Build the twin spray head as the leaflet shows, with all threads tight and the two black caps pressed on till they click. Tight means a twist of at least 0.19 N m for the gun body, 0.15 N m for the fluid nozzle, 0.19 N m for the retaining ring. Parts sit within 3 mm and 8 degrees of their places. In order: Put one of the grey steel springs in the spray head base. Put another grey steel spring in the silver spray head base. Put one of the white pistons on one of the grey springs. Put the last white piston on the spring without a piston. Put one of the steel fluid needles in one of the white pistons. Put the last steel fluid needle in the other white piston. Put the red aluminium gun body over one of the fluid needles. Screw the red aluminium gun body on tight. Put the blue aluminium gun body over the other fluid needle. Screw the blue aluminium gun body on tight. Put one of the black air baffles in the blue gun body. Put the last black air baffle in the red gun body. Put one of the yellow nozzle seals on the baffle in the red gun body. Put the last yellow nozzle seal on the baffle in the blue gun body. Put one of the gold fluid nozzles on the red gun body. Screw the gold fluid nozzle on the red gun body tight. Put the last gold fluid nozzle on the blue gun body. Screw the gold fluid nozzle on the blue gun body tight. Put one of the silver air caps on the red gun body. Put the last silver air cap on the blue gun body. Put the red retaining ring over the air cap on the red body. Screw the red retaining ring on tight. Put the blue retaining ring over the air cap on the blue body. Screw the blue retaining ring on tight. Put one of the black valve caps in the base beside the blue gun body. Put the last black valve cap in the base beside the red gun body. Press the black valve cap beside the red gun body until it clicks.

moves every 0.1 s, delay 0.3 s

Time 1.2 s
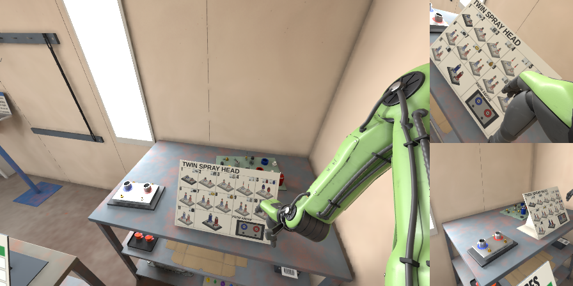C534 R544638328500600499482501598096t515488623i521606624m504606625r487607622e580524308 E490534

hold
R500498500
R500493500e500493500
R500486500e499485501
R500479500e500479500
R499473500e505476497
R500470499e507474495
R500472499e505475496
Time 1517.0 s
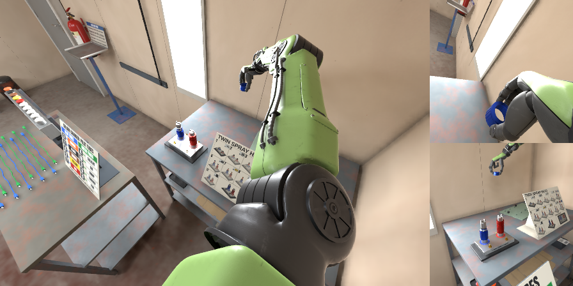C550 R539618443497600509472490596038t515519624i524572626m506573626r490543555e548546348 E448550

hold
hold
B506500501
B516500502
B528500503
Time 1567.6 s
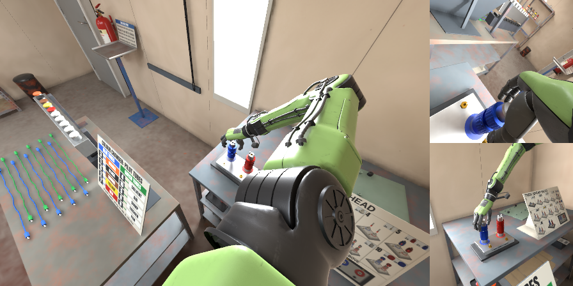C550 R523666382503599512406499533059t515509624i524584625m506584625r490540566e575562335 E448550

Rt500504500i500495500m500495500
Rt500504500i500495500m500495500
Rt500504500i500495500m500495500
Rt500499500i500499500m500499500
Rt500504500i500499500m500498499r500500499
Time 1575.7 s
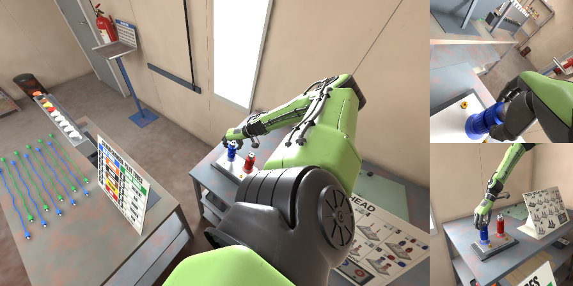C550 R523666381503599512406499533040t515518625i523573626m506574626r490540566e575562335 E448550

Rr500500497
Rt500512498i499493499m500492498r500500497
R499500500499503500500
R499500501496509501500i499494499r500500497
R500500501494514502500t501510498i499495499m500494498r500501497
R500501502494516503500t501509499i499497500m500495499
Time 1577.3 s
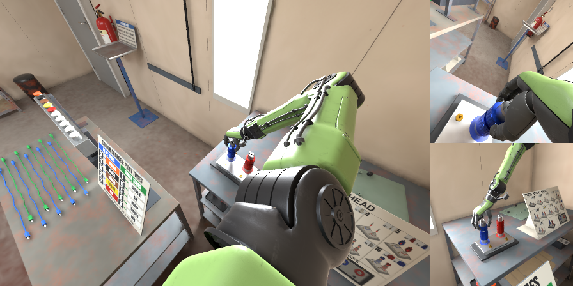C550 R523667383500600499434501575038t514519624i524572625m507573625r490543556e573560336 E448550

R501499500499516501500
R501499500499516500500
R500499500499516500500t502511498m499494498
R500500500500516501500t502509498i499496499m499495498
R501500500500516504500
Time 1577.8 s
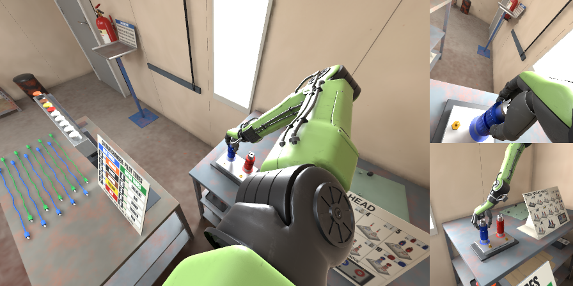C550 R523666382500600499458500591038t515519625i524572625m507573626r490543556e570557338 E448550

R501500500500516507500
R502499499500513507500t501509499i499496500m500495499
hold
Rt500505500i500498500m500497500
R500500500500500500500t499500500i500499500m500499500
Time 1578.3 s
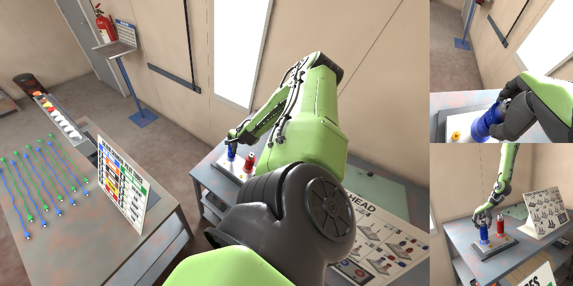C550 R523666382494600499486500599039t516519624i524573625m506573625r490543556e561553343 E448550

Rt500498500i500501500m500501500
Rt500497499i500503499m500503499
Rt500496499i500504499m500504499
Rt500493500i500508500m500508500r500499502
Rt500493500i500508500m500508500r500499505
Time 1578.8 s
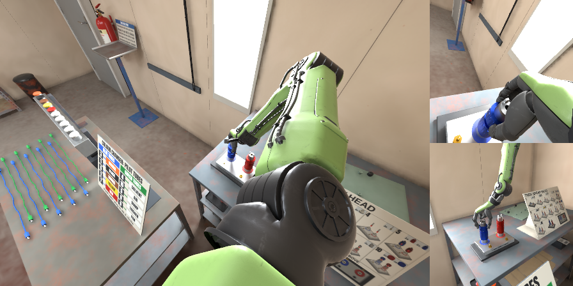C550 R523666382491600499492500600041t516518625i524574626m506574626r490543556e561553343 E448550

Rt499495500i500506500r500497506
Ri500503500r500498506
Rr500499505
hold
hold
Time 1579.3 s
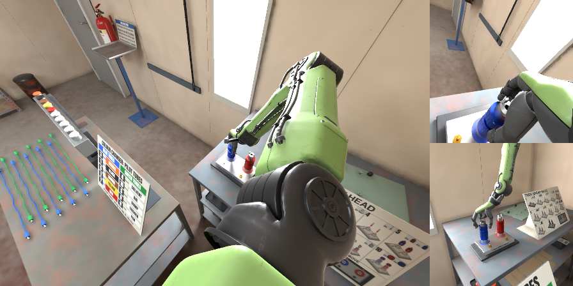C550 R523666382491600499492500600059t516510624i524583625m506584625r490541561e561553343 E448550

R499500499500497498500
R498500499500491494500r500500501
R498500499500486493500
R499500500500484494500
R500499500500484497500
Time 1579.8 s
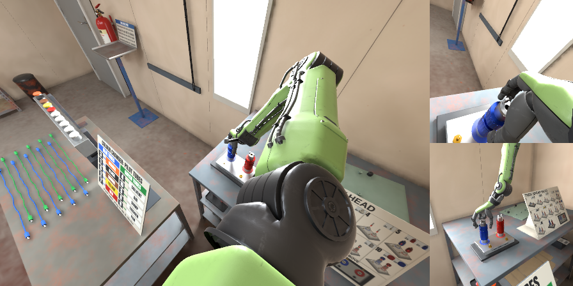C550 R523666382492600499490500600061t515509624i524585625m506585625r490540565e560553343 E448550

R501500500501484500500
R500501499501484500500
R500501499501484499500
R499501500501484498500
R499502500500484499500
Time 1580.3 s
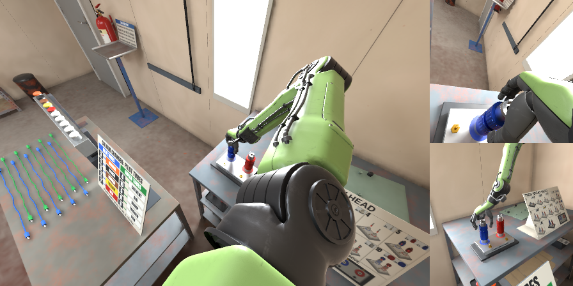C550 R523666382500600499464501593061t515509624i524585625m506585625r490540566e567556340 E448550

R499502500499484500500
R500501500498484502500
R500499500498484502500
R501498500500484501500
R500498500502484500500
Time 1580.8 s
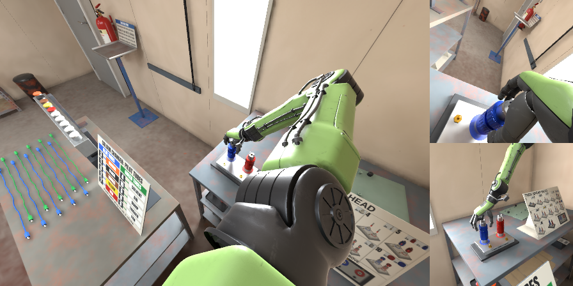C550 R523667382502600500439502579061t515509624i524585625m506585625r490540566e573560336 E448550

R500498499504485499500
R500498498505485499500
R500499498505484498500
R500499499505484498500
R500499499506484497500
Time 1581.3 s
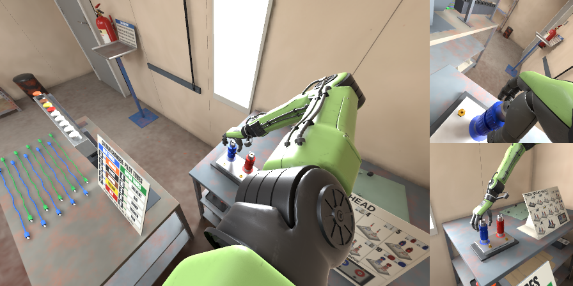C550 R523666382501600501419500558061t515509624i524585625m506585625r490540566e574561335 E448550

R499499499505488498500
R500499499502494499500
hold
hold
hold
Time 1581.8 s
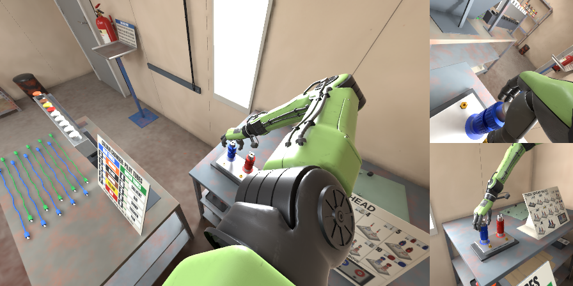C550 R523666382503599511406499534061t515509624i524585625m506585625r490540566e575562335 E448550

Rt500506500i500495500m500495500
hold
Rt500506500i500495500m500495500
Rt500504500i500495500m500495500
Rt500504500i500495500m500495500
Ri500495500m500495500
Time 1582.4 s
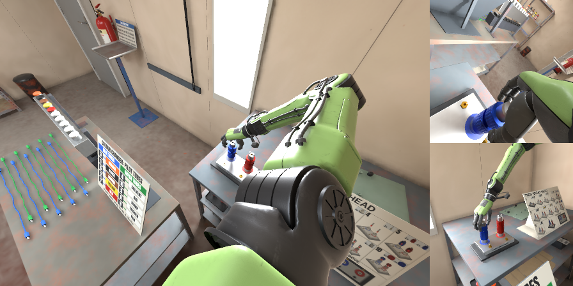C550 R523666382503599511406499533053t515513624i524581625m506581625r490540566e574561335 E448550

Rt500504500i500495500m500495500
Ri500495500m500495500
Rt500499500i499500500m500499500
Rt500504499i499499499m500498499r500500499
R500500500499503500500t501509499i499497499m500497499r500500497
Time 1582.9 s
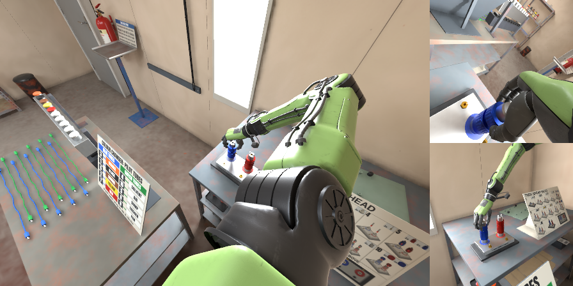C550 R523666382503599511406499533040t515518624i524573625m506574626r490540566e574561335 E448550

R500500500497509501500t501512498i500495499m500495498
R500500501495514502500r500500497
R500501501494516503500i500494500m500494499r500500497
R500501501494516503500t501510499r500500497
R500501501495516502500i499494499r500500497
R500502501496516501500r500501497
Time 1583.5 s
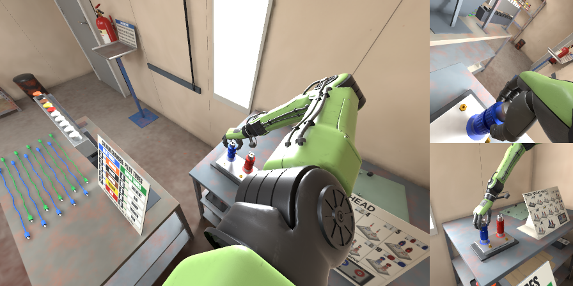C550 R523666382502600506411499546039t515520624i524573625m506574625r490540563e574561335 E448550

R501503501497516501500
R501503501499516500500
R501503500501517498500t502512498i499496499r500501498
R501502500502517497500
R501501499502516499500
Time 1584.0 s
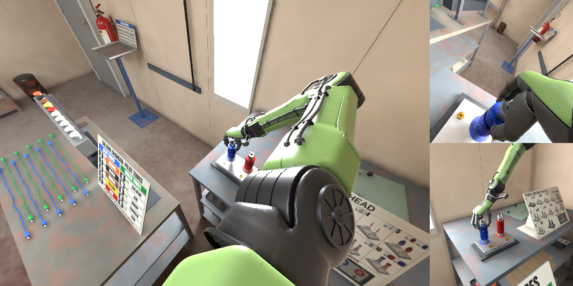C550 R523666382500600499426501567038t514519624i524572625m506573625r490541558e574561336 E448550

R501500499500516501500r500501499
R502500500499516502500
R502499500499516501500
R501499500499516499500
R500500500499516500500
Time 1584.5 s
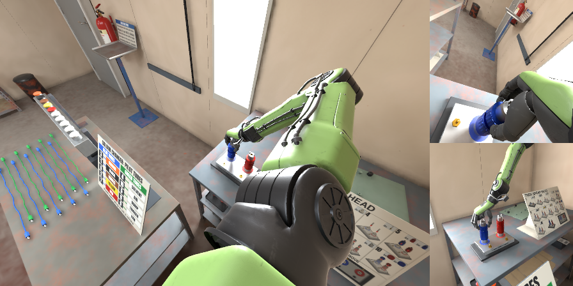C550 R523666382500600500451500587038t514519624i524572625m506573625r490542556e572559337 E448550

R500500500500516502500
R501500499500516504500
R502500499500516507500
R501500499499512506500
R501500499499506503500
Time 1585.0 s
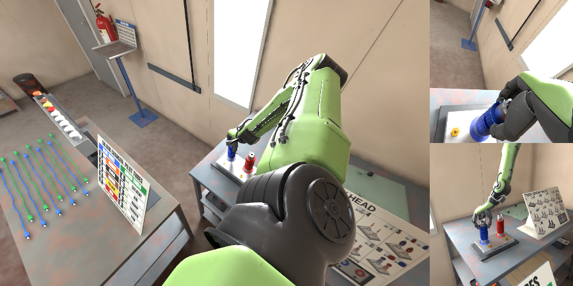C550 R524666382498600499478500597038t515520624i524573625m506574626r490543556e563554342 E448550

Rt500505499i500497500m500497499
R501499499500500500500t501500500i500499500m500499500
Rt500498500i500501500m500501500
Rt500497500i500503500m500503500
Rt500496500i500504500m500504500
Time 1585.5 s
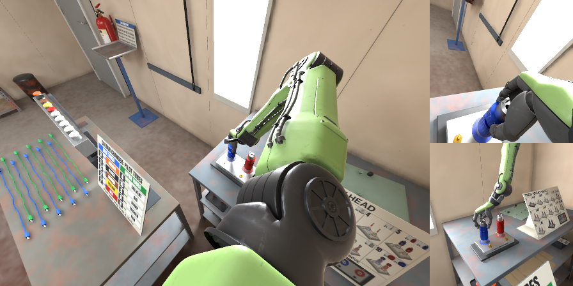C550 R523666382491600499491500600039t515520624i524573625m506574625r490543556e561553343 E448550

Rt500492500i500508500m500508500r500499502
Rt500492500i500508500m500508500r500499505
Rr500497506
Rr500498506
Rr500499505
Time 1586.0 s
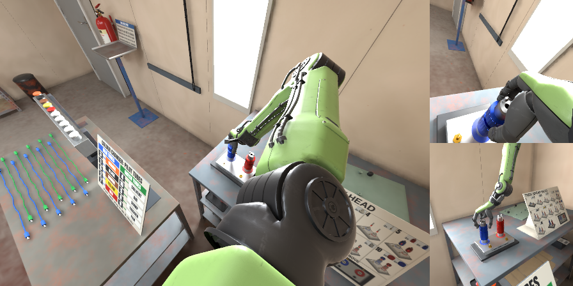C550 R524666382491600500491500600053t515513624i524581625m506581626r490542557e562554343 E448550

R499500500500497498500
R498500500500491494500
R498500500500486493500
R498500500500484494500r500500501
R500499500500484497500
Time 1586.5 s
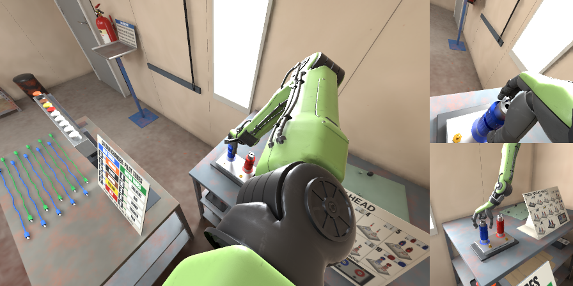C550 R523666382493600499488500599061t515509624i524584625m506585626r490540565e561553343 E448550

R501499500500484499500
R501501499501484500500
R499501499501484500500
R499502499501484499500
R499501500500484499500
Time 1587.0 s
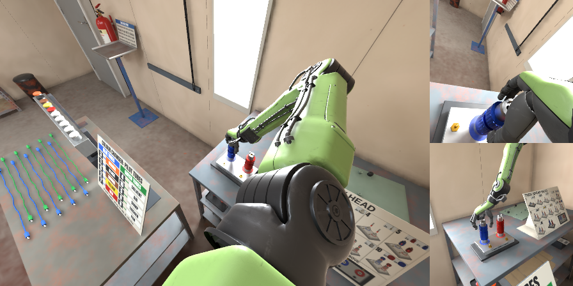C550 R523666382500600499461501592061t515509624i524584625m506585626r490540566e567556340 E448550

R500502500499484500500
R500500500498485502500
R501499500499485502500
R501498500500484501500
R500498500502484500500
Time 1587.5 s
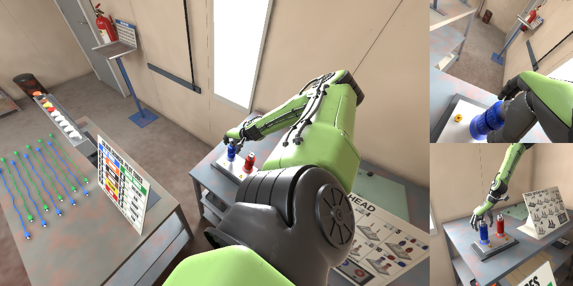C550 R523667382501600499436501577061t515509624i524584625m506585626r490540566e573560336 E448550

R500498499503484499500
R500499498505484498500
R500499498505484498500
R499499498506485498500
R499499499506485497500
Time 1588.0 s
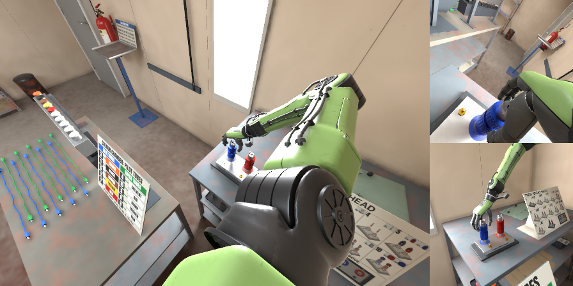C550 R523667382501600501419500558061t515509624i524584625m506585626r490540566e574561335 E448550

R499499499505488498500
R500499500502493499500
hold
hold
hold
